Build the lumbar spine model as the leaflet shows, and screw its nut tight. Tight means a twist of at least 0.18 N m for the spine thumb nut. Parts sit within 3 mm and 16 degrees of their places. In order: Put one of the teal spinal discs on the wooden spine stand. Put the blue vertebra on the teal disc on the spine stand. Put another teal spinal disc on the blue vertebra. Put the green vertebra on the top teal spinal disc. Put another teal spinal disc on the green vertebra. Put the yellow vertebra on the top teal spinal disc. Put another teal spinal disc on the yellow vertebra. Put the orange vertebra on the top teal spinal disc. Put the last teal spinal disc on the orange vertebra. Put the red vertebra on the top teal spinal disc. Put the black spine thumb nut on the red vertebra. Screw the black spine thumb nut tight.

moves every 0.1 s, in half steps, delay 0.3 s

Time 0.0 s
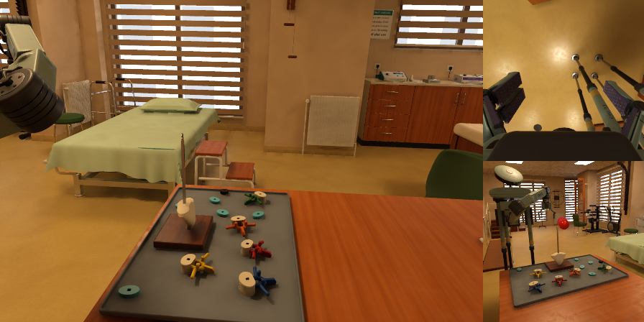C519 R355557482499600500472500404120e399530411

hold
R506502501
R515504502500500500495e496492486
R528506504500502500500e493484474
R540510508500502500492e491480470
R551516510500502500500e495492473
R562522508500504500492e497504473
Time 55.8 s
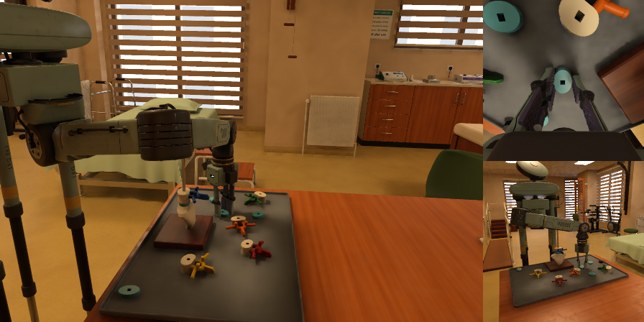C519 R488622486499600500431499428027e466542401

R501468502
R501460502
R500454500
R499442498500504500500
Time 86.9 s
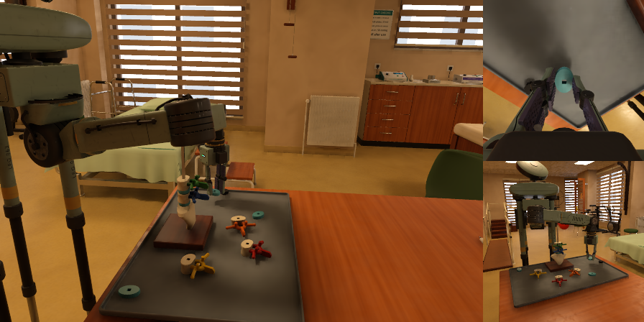C519 R480613510499600500422499437027e474540421

R499434491500510500500
R499438484498514501500
R499440479498518501500
R498438478500522500500e492496479
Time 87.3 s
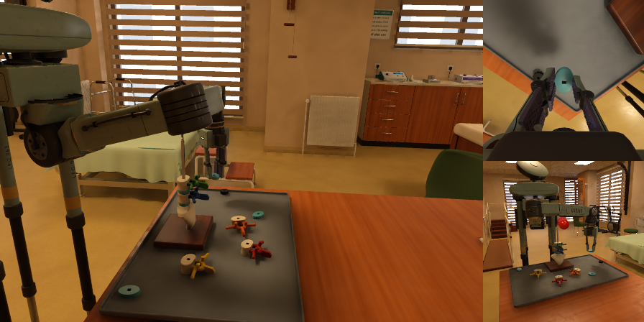C519 R479598509500600500421500439027e472533420

R499434475500526500500e493504478
R497436473498528501500
R496436472498526501500
R493438469500524500500
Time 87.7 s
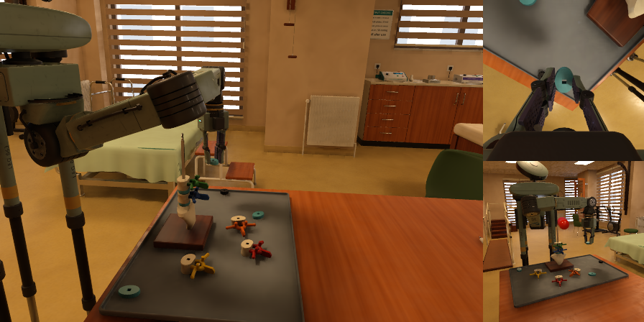C519 R479584505500600501412500452027e469528416

R493442467500524500500
R493446462498524501500
R489446460498524501500
R486448455500522500500
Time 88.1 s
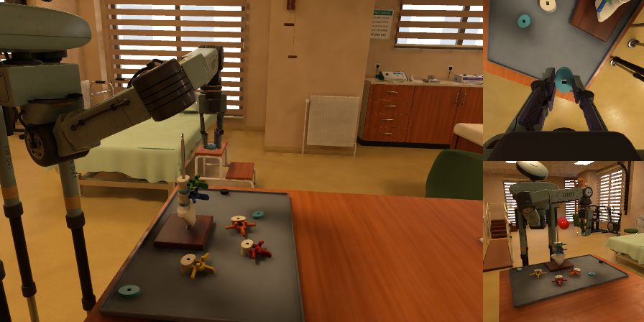C519 R478570498500600501405500470027e464523411

R485452453500520500500
R486456452499520503500
R486458455498520501500
R486458452498518501500
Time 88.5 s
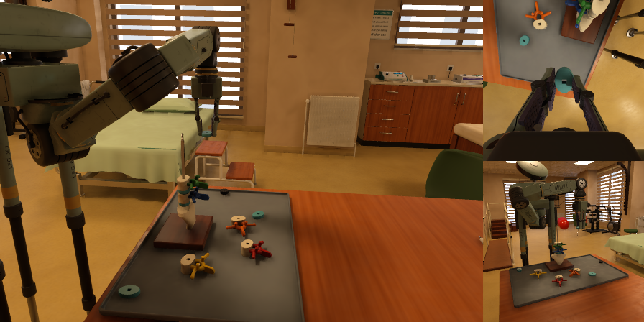C519 R475559489500600501401500487027e457517404

R483460447498516501500
R480468442498512501500
R477476441500510500500
R477486441
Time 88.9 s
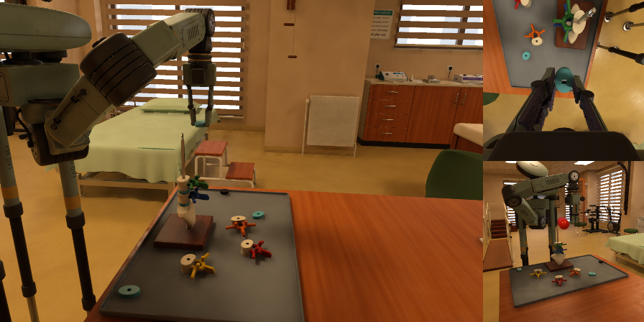C519 R472549478500600501400500501027e449514396

R478494443
R482498448e457506465
R485502457e459502472
R490512473
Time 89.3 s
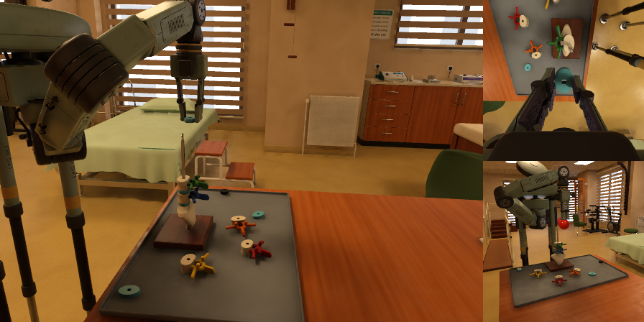C519 R467544465500600501400500508027e440515386

R494524487
R499524494
R499516498
R499508498
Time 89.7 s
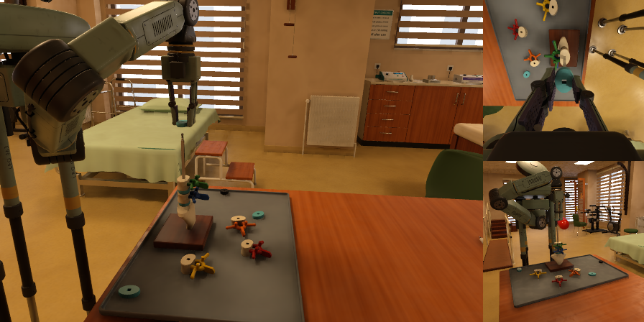C519 R464546457500600501400500507027e432517380

hold
hold
hold
R501502502
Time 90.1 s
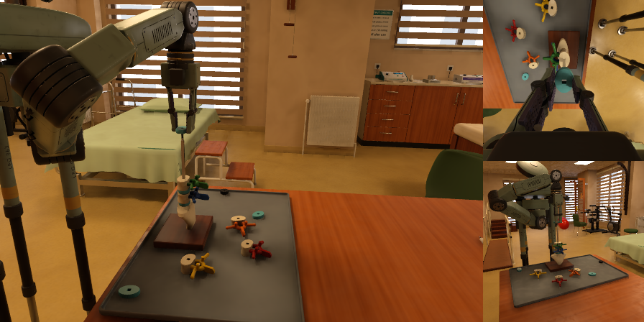C519 R464549457500600501400499507027e432519378

R501506502
R500508500
R500510500
R500510500
R500512500
R500512500
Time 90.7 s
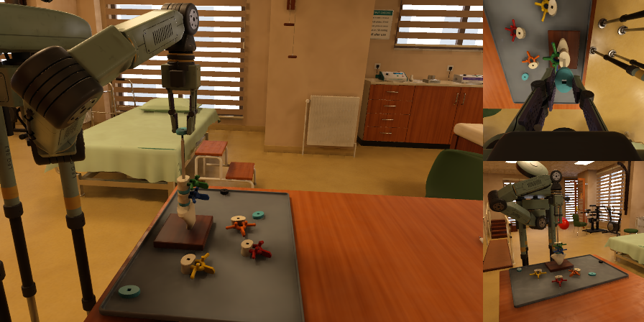C519 R464550457499600501400499507027e432520378

R500512500
R502510499
R502510499
R500508500
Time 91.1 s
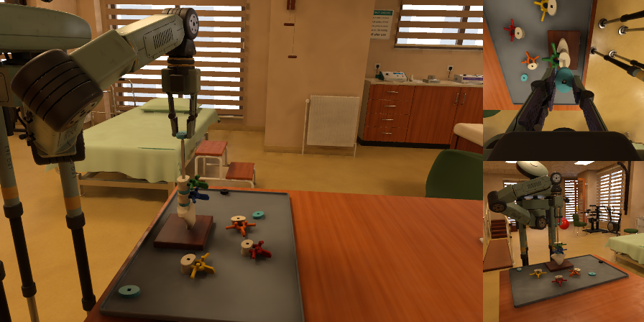C519 R464553457499600501400499507027e432521377

R500508500
R502508499
R503508501
hold
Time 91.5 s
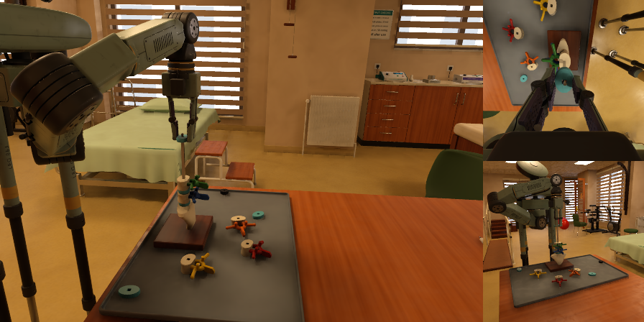C519 R464555457499600501400499507027e432522377

hold
hold
R503504501
R501510502
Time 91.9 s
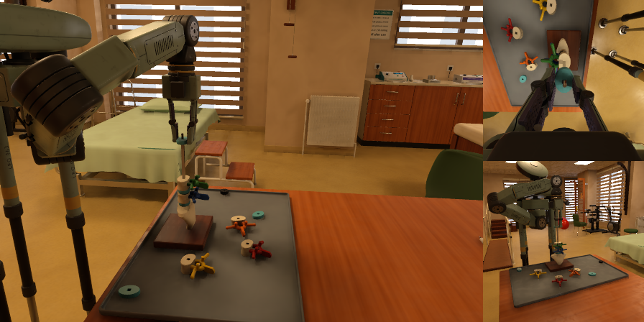C519 R464556457499600501400499507027e432522377

R500516500
R500520500
R500526500
R500528500
R500530500
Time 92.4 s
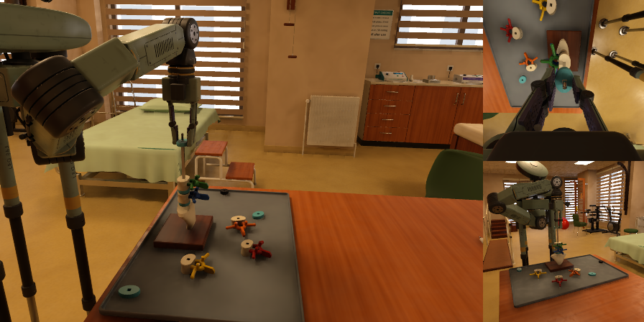C519 R464558457499600500400499507027e432523377

R502530499
R502528499
R500528500
R501528502
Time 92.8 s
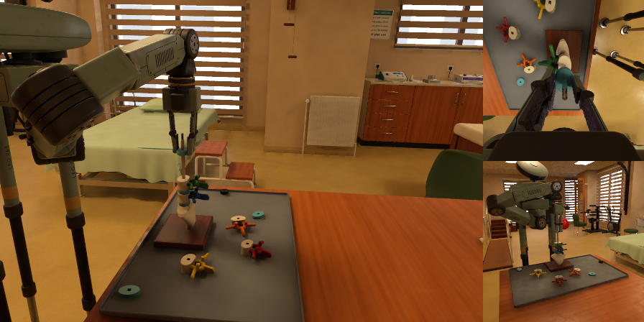C519 R464564457499600501400499507027e433526375

R501526502
R501522502
R501516502
R501512502
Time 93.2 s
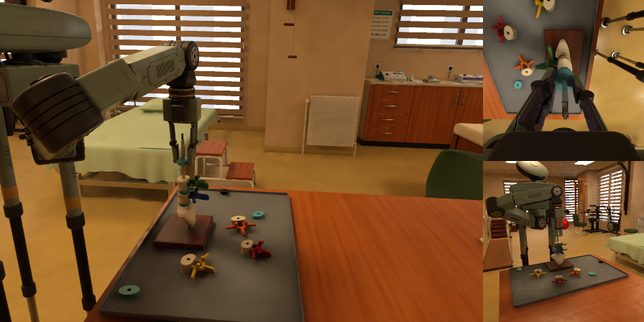C519 R464571457499600501400499507027e433529374

R500510500
hold
hold
hold
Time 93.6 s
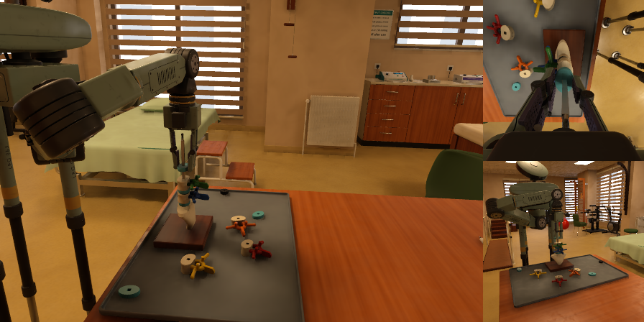C519 R464574457499600500400499507027e433530374

R500500500500500500515
hold
hold
hold
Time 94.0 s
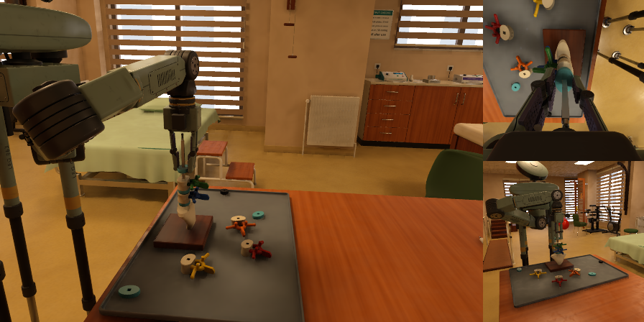C519 R464575457500600501400499507027e433531374

hold
hold
hold
hold
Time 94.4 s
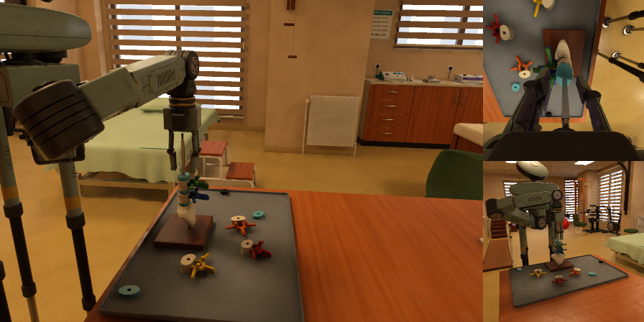C519 R464575457500600501400499507042e433531374

R499496491
R497494480500496500505
R496490472500492500500
R497486462500490500510
R498484452500486500500e448492478
R497486443498482501503e436484476
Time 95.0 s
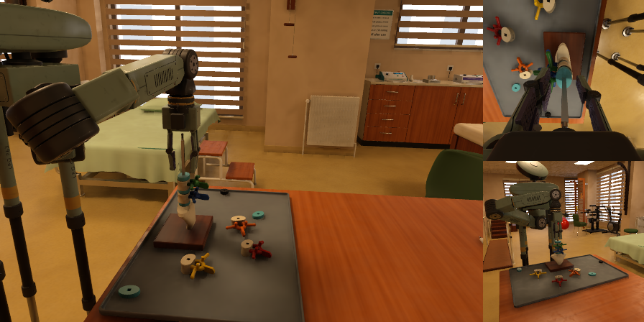C519 R464574454500600501400500505043e432531372

R499492442498474501500e438490480
R507500444500468500500e449504482
R511504450500466500500e463508486
R512508455500464500500e468506490
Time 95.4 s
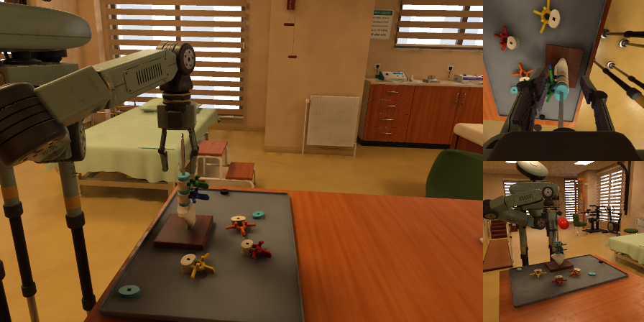C519 R463571443499600501400499493055e421531367

R513512461500464500500e470500493
R514516465500466500503e475496497
R513518468497466499500e481506493
R514518470499464498503e487512494
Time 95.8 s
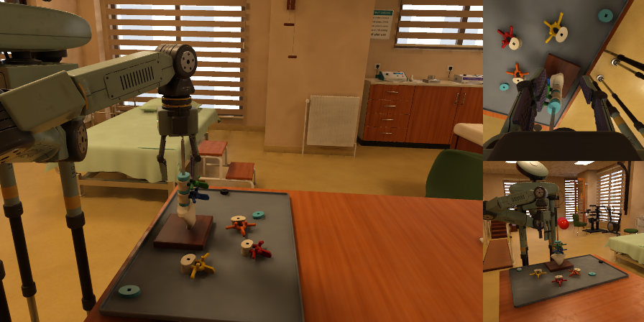C519 R465572432499600501406499467055e411533364

R513520471500464500500e489516493
R510522470500464500500e487514494
R509526473499464498500e487514494
R511528476499466498500e488508496
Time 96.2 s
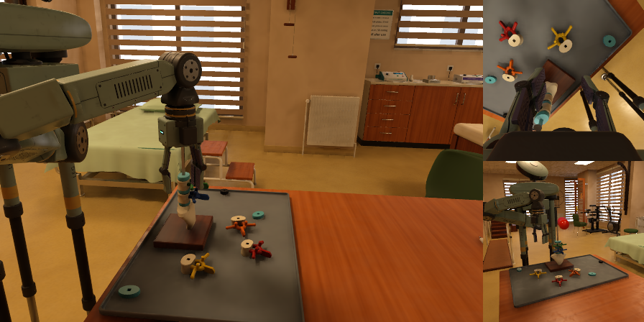C519 R469576425499600501418500443059e407534363

R510534482500466500500e489502497
R506538487500466500500e492514495
R505546492499464498500e499528494
R502552496499464498500
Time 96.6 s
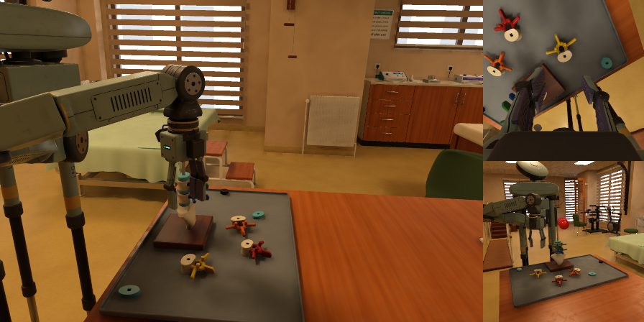C519 R471582419499600500436500423059e404537361

R498558501500466500500
R497564502500470500500
R498566501500480500500
R497560499500490500500
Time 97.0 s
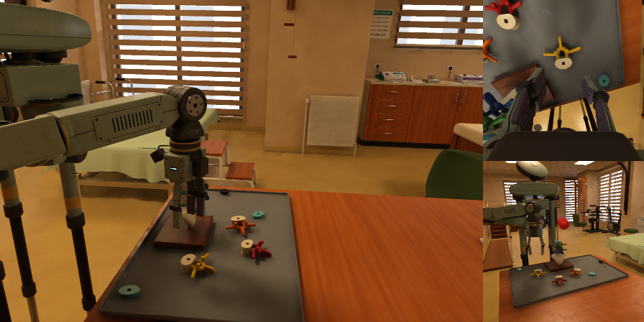C519 R472593418499600500459500409059e404542360

R497550499
R500536500
R500528500
R501520502
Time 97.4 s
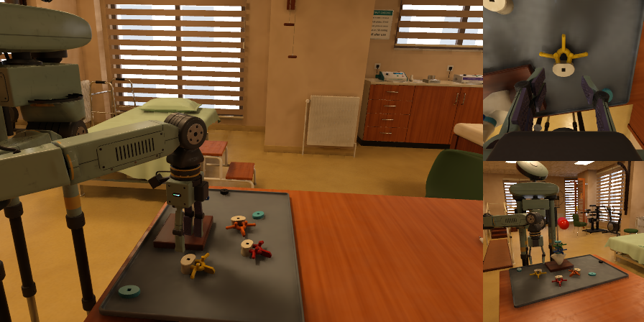C519 R471607418499600500472500404059e404551359

R500510500
R500502500
hold
hold
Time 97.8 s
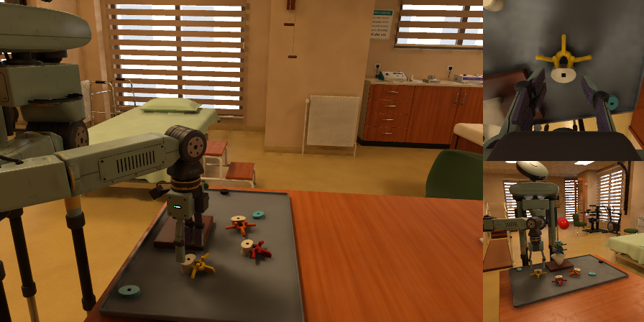C519 R471612418499600500472500404059e404554359

R500502500500498500500
R503506501500494500500
R503510501500490500500
R502514499500490500500
R503518498500488500500
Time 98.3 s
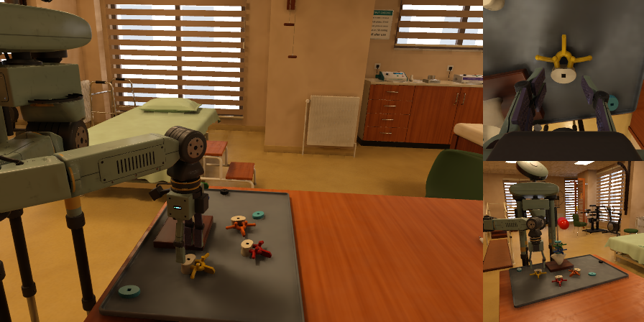C519 R471613418499600500473500404059e404555359

R503522498500486500500
R502522499500490500500
R502518499
R500516500
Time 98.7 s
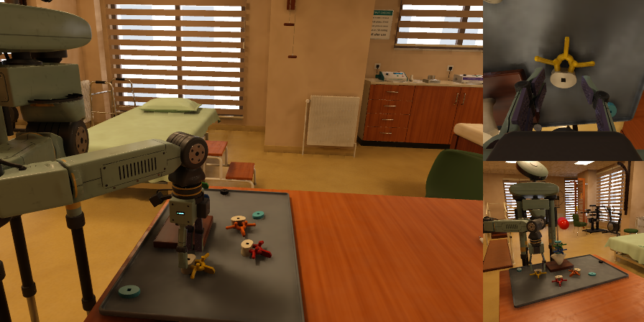C519 R472616418499600500481500402059e404556359

R500516500
R500512500
R500508500
hold
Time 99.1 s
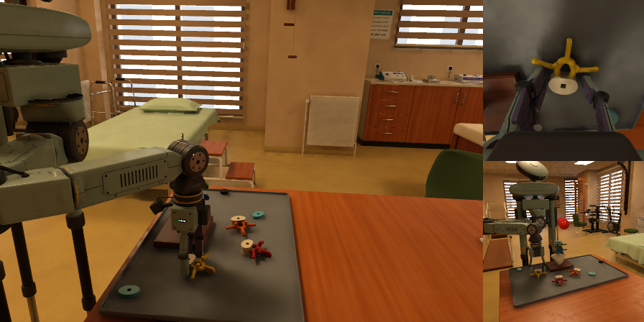C519 R472620418499600500484500401059e405558359

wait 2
R500500500500498500496
hold
R498500501500500500475
hold
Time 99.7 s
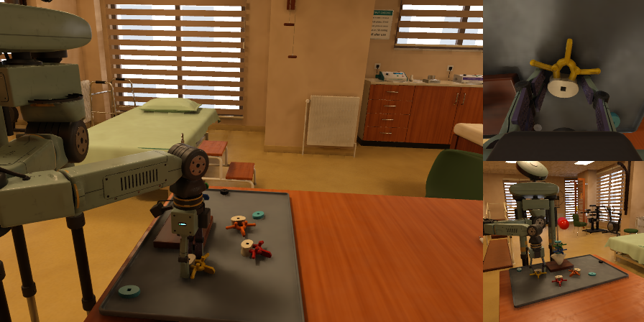C519 R472622418499600500484500401059e405559359

hold
hold
hold
hold
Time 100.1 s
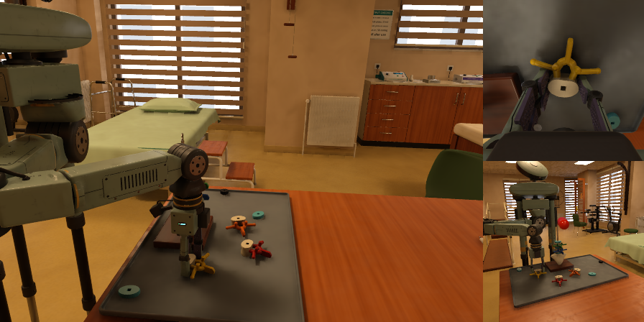C519 R472622418499600500485500401045e404559359

hold
hold
hold
hold
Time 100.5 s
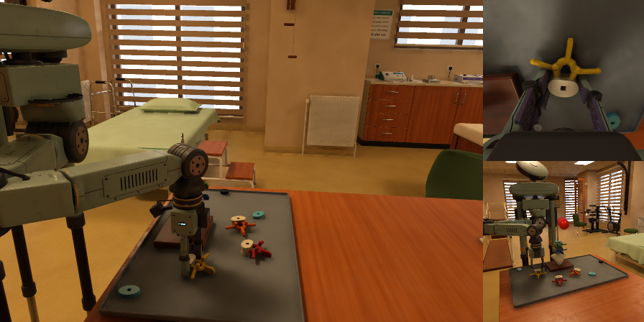C519 R472622418499600500485500401044e404559359

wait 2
R500498500
R500496500
R500492500
R502490499
R500490500
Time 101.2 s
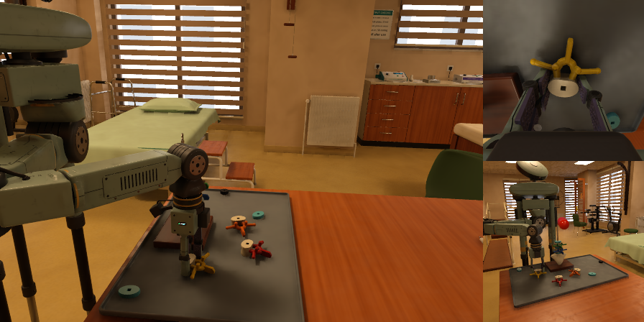C519 R472622418499600500485500401044e404559359

R500492500
R500494500
R500496500
hold
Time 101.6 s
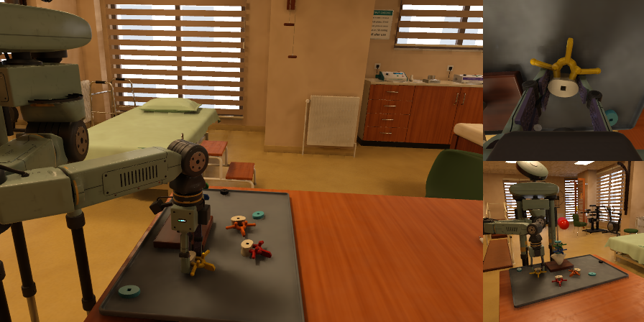C519 R472620418499600500485500401044e404558359

R500498500
hold
hold
R501492502
R501484502
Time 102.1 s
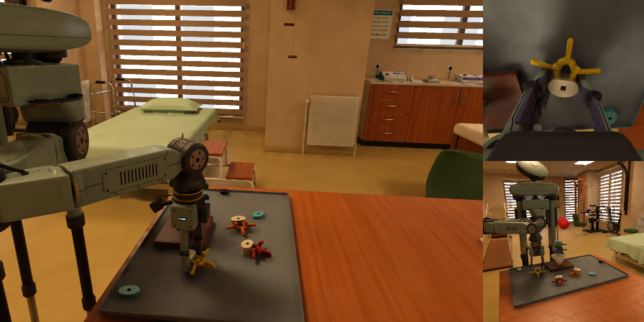C519 R472619418499600500485500401044e405558359

R500476500500498500500
R500470500
R501464502500498500500
R500458500500498500500
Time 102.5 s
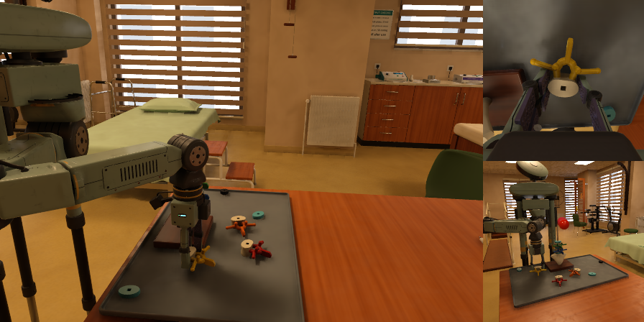C519 R472616418499600500485499401044e405557359

R499446498500498500500
R499438498500496500500
R499434498
R497434499500498500500
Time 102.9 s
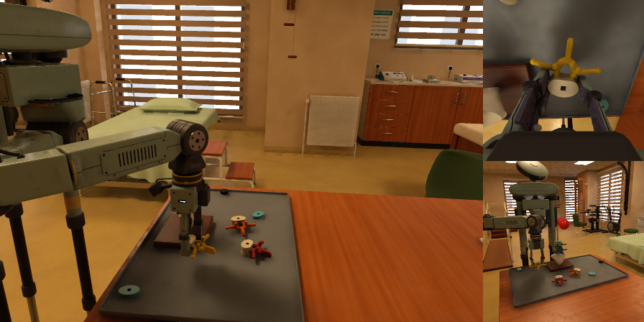C519 R472608418499600500487499401044e405552359

R497436499500496500500
R498436501501496502500e498454508
R500436504501496502500e494436513
R498436508500496500500e497444514
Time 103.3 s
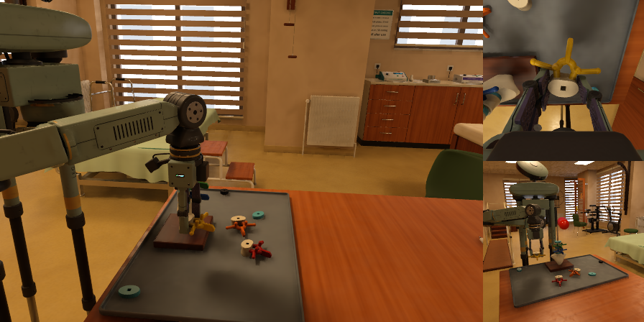C519 R472593418500600499489499401044e404546359

R499442510500496500500e505464511
R502444511500494500500
R501442516500494500500
R498442523500494500500
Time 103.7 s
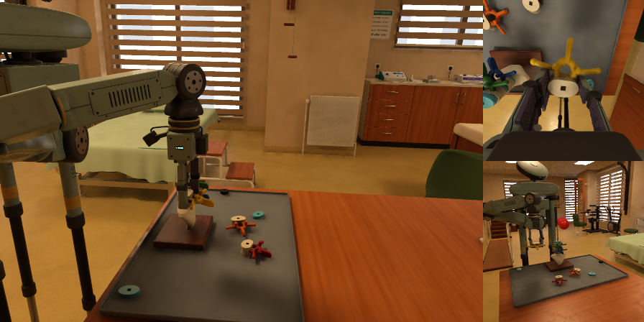C519 R471579419499600500492500400044e403534362

R497444525500494500500
R497444525498494501500
R497444525501494502500
R494442528501492502500
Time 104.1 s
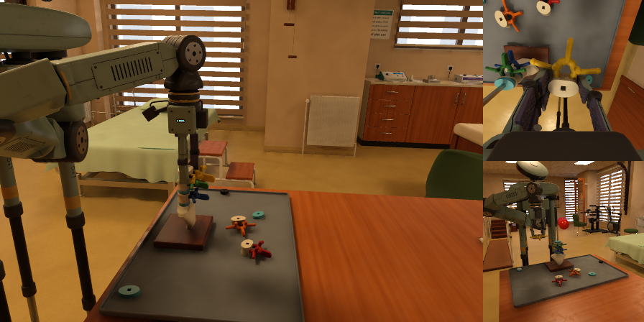C519 R471566423500600500497500400044e406528364

R493444530500492500500e513464520
R493448538500494500500e517464523
R492456543500496500500e531480519
R490462549500496500500
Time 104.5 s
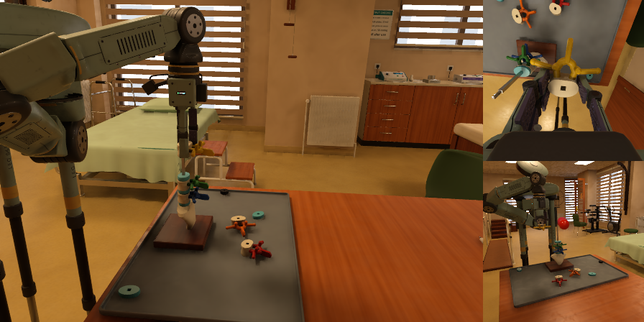C519 R470553429499600500503500400044e410522368

R491478553500496500500
R488486560
R486494561
R487498555e528486522
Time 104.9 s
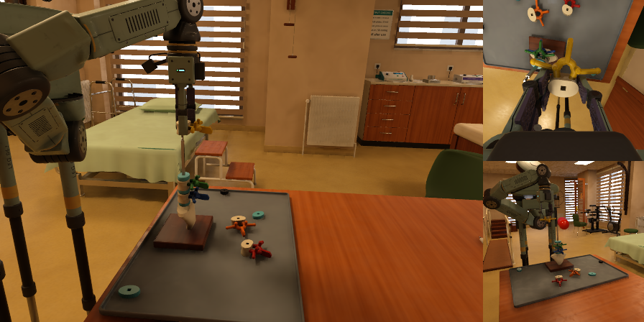C519 R468544439500600499506499400044e415516372

R489504550e532496518
R490510541e535508511
R493518523e532520501
R496524509e523524495
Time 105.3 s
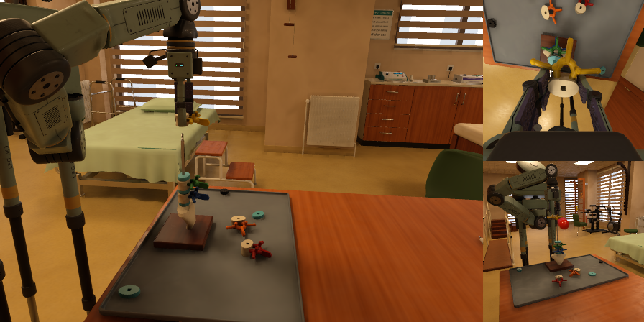C519 R465543451500600499507499400044e421511378

R499522503e513518494
R501514502
R500506500
R500502500
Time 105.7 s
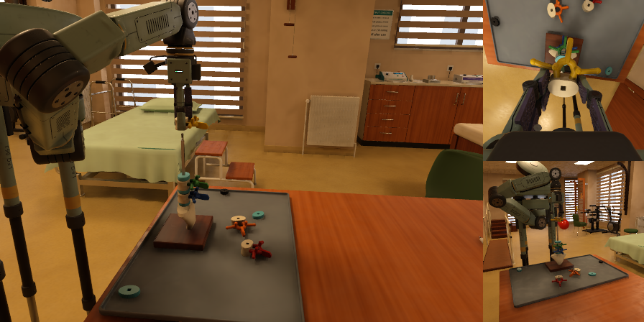C519 R464547456500600499507499400044e427514379

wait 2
R500502500
R500506500
R500510500
R500512500
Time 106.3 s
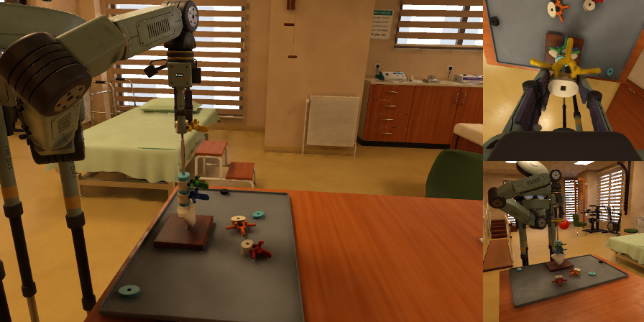C519 R464549456500600499507499400044e428515378

R500510500
R498510501
R498510501
R499510503
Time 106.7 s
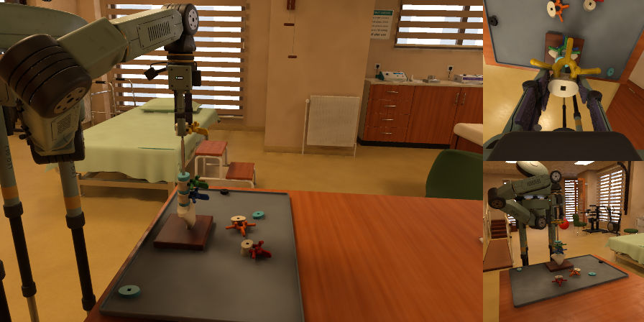C519 R464551456500600499507499400044e428516378

R501510502
R500510500
R500512500
R501510502
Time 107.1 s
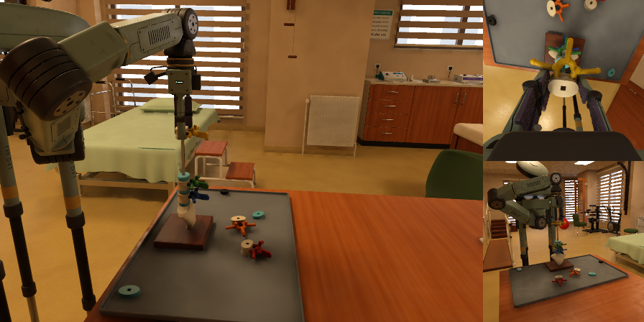C519 R464553456500600499507499400044e428517378

R500508504
R500506504
hold
hold
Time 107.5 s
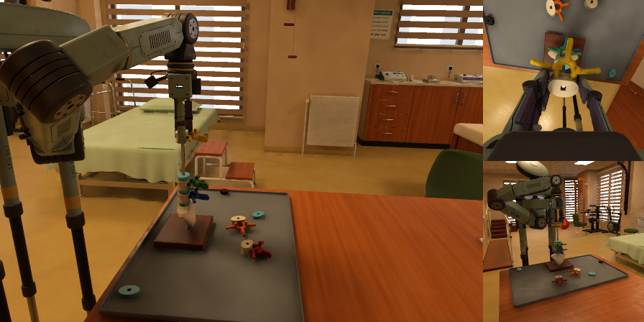C519 R464555456499600499507499400044e429518377

hold
R499504503
R499510503
R501514502
R501520502
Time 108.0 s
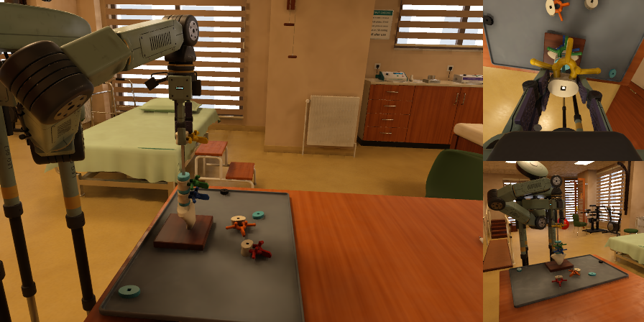C519 R464556456499600499507499400044e429518377

R501526502e499508494
R501530502e500508496
R501532502e501512494
R501534502e502514496
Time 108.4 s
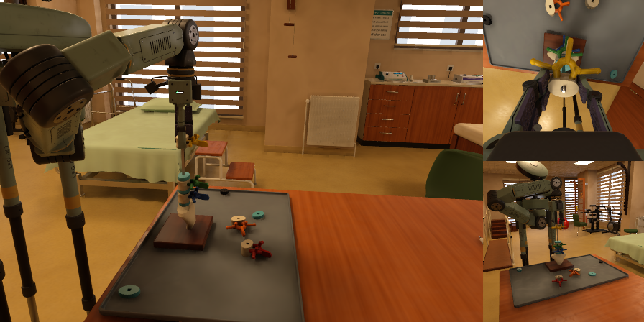C519 R464559456500600499507499400044e429519376

R501532502e501512494
R501530502e501510494
R500528500
R498526501
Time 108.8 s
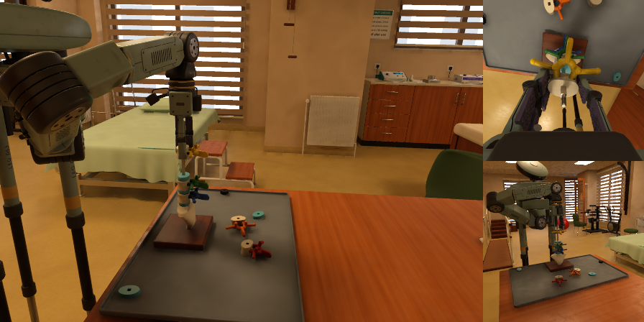C519 R464566456499600499507499400044e429522375

R498522501
R500518500
R501514502
R501510502
